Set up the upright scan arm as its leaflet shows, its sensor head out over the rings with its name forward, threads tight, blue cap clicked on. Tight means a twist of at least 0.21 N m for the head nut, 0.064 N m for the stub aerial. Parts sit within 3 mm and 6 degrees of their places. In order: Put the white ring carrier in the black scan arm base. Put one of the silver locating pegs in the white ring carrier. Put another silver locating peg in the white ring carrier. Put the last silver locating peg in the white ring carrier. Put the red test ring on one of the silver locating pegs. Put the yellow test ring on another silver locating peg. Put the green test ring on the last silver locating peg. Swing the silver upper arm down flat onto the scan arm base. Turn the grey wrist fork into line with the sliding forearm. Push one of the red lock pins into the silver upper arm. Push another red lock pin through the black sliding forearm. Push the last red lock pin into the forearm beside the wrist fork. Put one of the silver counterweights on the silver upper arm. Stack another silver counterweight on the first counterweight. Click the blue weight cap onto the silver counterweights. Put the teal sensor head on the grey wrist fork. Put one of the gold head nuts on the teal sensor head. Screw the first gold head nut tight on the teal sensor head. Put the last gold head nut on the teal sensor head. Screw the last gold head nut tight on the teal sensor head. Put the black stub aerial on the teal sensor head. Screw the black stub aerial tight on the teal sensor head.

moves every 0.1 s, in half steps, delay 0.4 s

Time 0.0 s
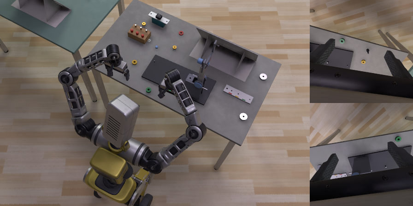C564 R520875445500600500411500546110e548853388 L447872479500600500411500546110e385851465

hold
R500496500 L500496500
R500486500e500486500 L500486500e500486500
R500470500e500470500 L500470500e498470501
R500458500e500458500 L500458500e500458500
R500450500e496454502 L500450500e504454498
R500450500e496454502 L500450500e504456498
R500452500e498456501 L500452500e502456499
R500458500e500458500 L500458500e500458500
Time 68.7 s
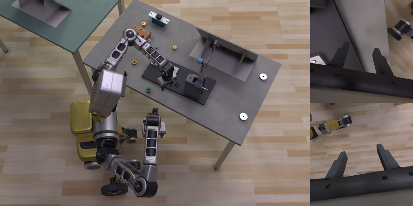C564 R493875386500600501600500509066e487837319 L515936491500600500412500453053e462865539

B443504421
B446504424
B449504429
B452503434
B457502440
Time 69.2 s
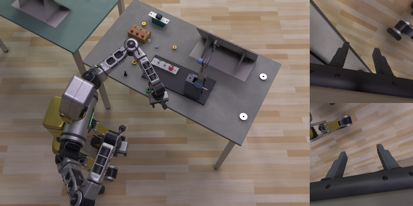C564 R447875367500600501598500479066e423837304 L501936459500600500402500482053e465865521

B462501447
L501500502 B468501455
B473501464
R503500501 B480501472
B487500482
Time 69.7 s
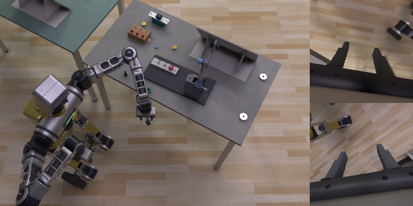C564 R408875362500600500589500455066e366837308 L483936438500600500400500507053e463865507

L503502501 B494500491
B494500501
B485500512
B472499523
R497498504 L496496504 B459499533
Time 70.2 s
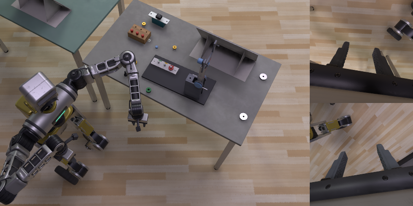C564 R391875363500600500584500446066e340837315 L474936431500600500402500518053e461865500

R499498503 L497498504 B448498541
B441498547
B437497550
B436497551
B439497549
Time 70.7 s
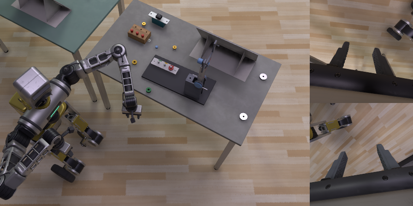C564 R385875373500600501588500452066e338837320 L462936447500600500401500510053e447865512

B444498545
B452498539
B463498530
B476499520
B489500509
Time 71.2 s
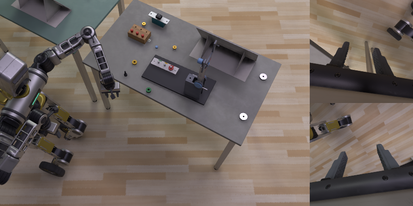C564 R366875396500600500595500469066e330837335 L428936483500600500400500492053e402865544

L504502498 B502500505
B514500510
B524501519
B534501528
B543501535
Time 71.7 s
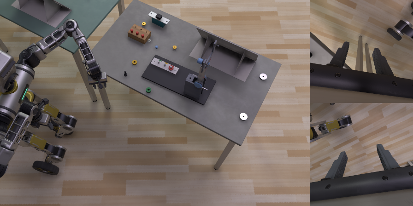C564 R356875404500600500597500477066e324837342 L411936496500600500401500483053e376865557

L501500502 B550502542
B557503547
B562503551
L500502500 B566503554
B568503556
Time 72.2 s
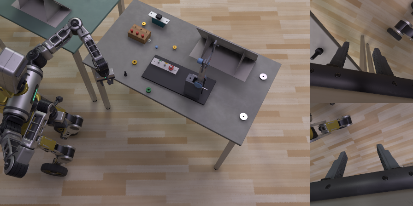C564 R378875407500600500599500486066e347837342 L424936504500600500403500474053e382865560

B568504556
B566504554
B563503551
B558502548
B551502542
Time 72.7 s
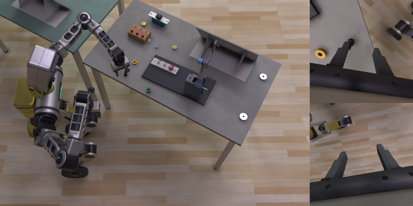C564 R421875420500600500600500506066e402837349 L446936524500600500410500456053e394865570

B543502536
B534501528
B525500520
L499498498 B514500512
L501498497
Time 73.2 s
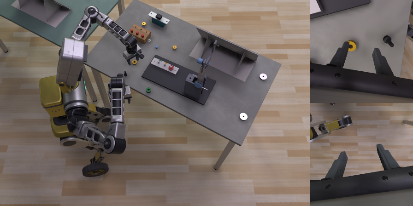C564 R457875438500600500597500524066e452837367 L463936545500600500420500441053e403865582

hold
hold
hold
R500500500
hold
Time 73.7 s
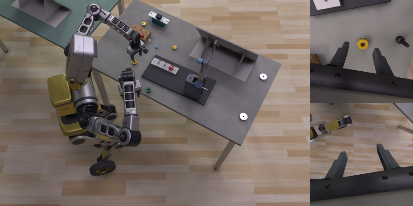C564 R466875445500600500596500529066e469837375 L467936552500600500423500436053e406865587

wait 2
L486522507
L471544514
L473566513
L486574507
L495566503
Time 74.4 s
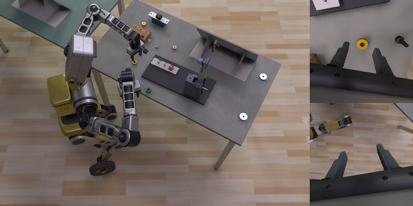C564 R466875445500600500596500529066e469837375 L467936552500600500423500436053e406865587

L498546501
L500522500
hold
L500500500
hold
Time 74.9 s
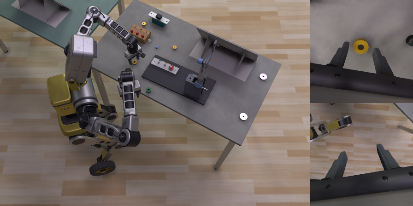C564 R466875445500600500596500529066e469837375 L462952554500600500423500436053e404871588

L500500500500500500460
L500500500500500500460
L500500500500500500460
L500500500500500500490
L500498500500500500490
L500484500500500500490
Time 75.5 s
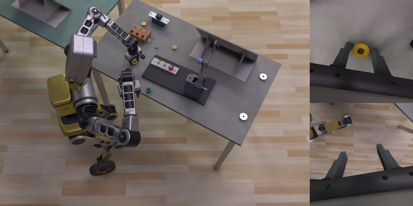C564 R466875445500600500596500529066e469837375 L462955554500600500423500436034e405872588

L504468500
L531452496
L559442488500498500500e543472483
L584446485
L597456483500498500500
L602466480
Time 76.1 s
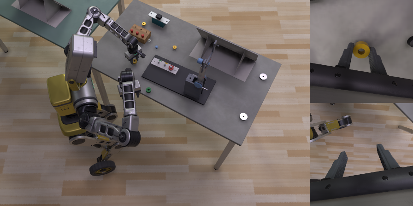C564 R466875445500600500596500529066e469837375 L463950554500600500423500436034e404871588

L605472481500498500500
L606478480
L605486481
L589500485501498497500
L566514489
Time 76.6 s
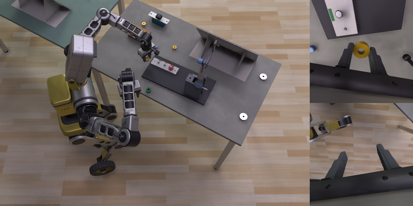C564 R466875445500600500596500529066e469837375 L487938550499600500424500435034e421867580

L538514495
hold
hold
hold
L514508493
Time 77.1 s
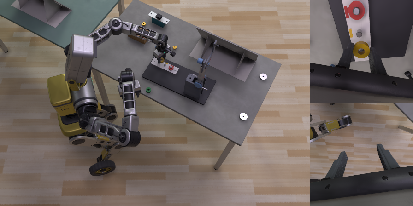C564 R466875445500600500596500529066e469837375 L510937546499600500425499434034e440869563

L526514485
L520520486
L509520496
L503518501
L501516502
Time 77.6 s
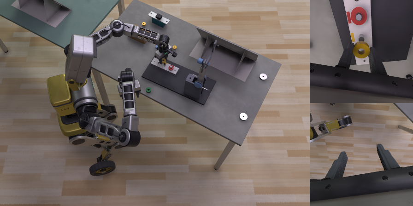C564 R466875445500600500596500529066e469837375 L512939545500600500425500434034e442871560

L500518500
L500520500
L500522500
L500522500
L500514500
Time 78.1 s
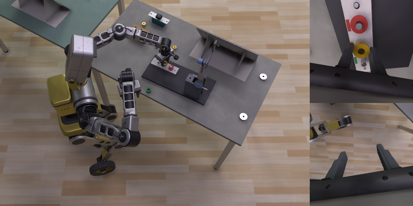C564 R466875445500600500596500529066e469837375 L514944544500600500425500434034e445874556

L500504500
hold
hold
L500500500500500500519
hold
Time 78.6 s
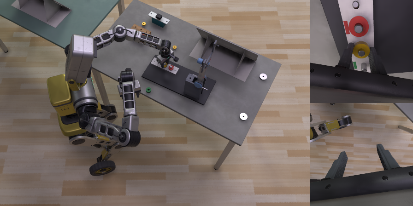C564 R466875445500600500596500529066e469837375 L514948544500600500425500434034e445877555

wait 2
L500492500
L500478500
L491460487
L478448464
L463448445e487454520
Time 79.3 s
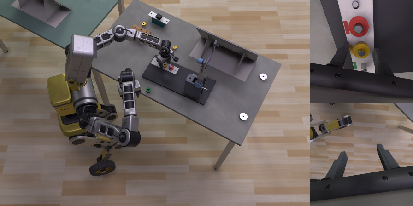C564 R466875445500600500596500529066e469837375 L514948544500600500425500434053e445877556

L454460429
L447470421
L447476417
L446482415
L446490413
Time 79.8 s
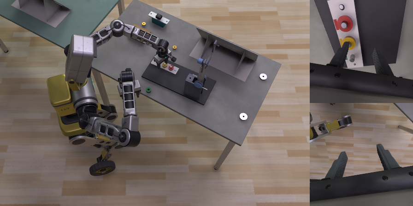C564 R466875445500600500596500529066e469837375 L509937535501600500425501434053e443869559

L446502415
L448516419
L455532433
L471548456
L484544477
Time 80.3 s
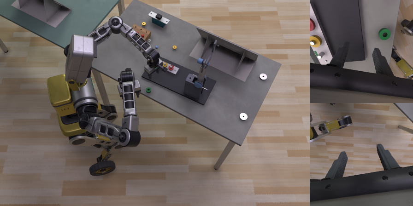C564 R466875445500600500596500529066e469837375 L495932513501600501425501434053e442863560

hold
L499504498
hold
hold
L502520499
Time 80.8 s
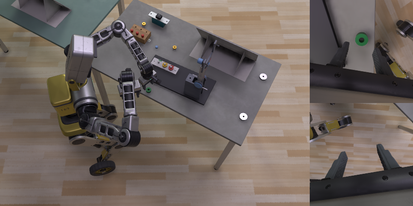C564 R466875445500600500596500529066e469837375 L486941500500600500425500434053e445866555

L504540498
L504552498
L502550499
L500542500
L500530500
L500516500
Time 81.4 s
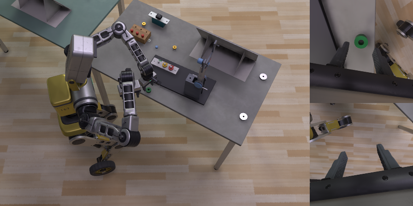C564 R466875445500600500596500529066e469837375 L487945499500600500425500434053e446868554

hold
hold
hold
L500500500500500500460
L500500500500500500460
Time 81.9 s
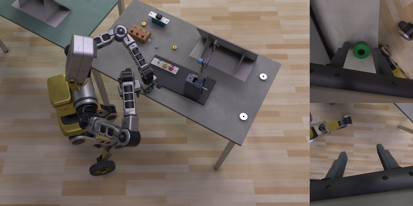C564 R466875445500600500596500529066e469837375 L487955499500600500425500434053e447874553

L500500500500500500464
hold
L500492500
L500476500
L504460513
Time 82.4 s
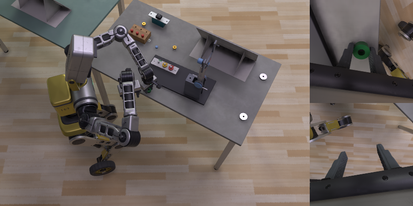C564 R466875445500600500596500529066e469837375 L487955499500600500425500434033e447874553

L511448539
L518448563
L522456581e470472542
L524466589
L526472592
L526476592
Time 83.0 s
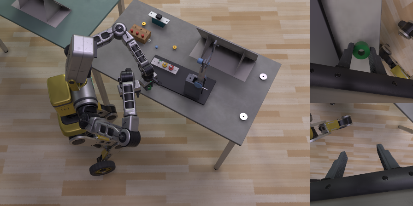C564 R466875445500600500596500529066e469837375 L488947503500600500425500434033e445870556

L527478594
L525482595
L525488595
L522498585
L519512569
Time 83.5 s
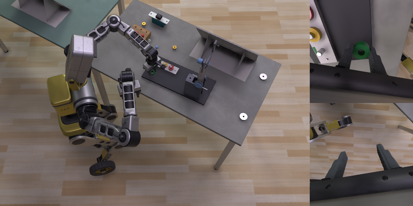C564 R466875445500600500596500529066e469837375 L494938526500600500425500434033e437865566

L512516543
L505508520
hold
hold
hold
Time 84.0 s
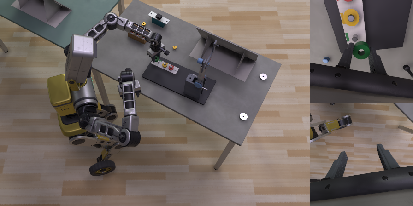C564 R466875445500600500596500529066e469837375 L500936549500600500425500434033e433867571

L512508492
L523518484
L519522484
L508520494
L500516500
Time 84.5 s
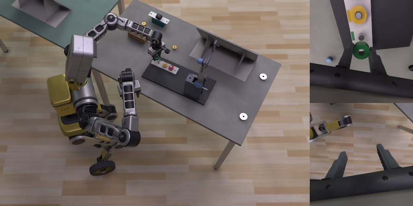C564 R466875445500600500596500529066e469837375 L501938552500600500425500434033e433868571

L500514500
L500518500
L500522500
L500524500
L500520500
